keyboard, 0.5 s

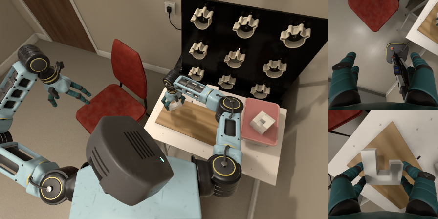R -21 930 564, 0 100 0, 90 0 43, 73, tips 19 -44 131, 19 45 131, -19 45 131, -19 -44 131. L -420 610 409, 0 100 0, 100 0 4, 112, tips 19 66 131, 19 -66 131, -19 -66 131, -19 66 131. Base. Camera 1020, -7 87 49, 100 8 0

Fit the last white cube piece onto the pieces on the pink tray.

R> r8 x15 thumb 0 -1 0
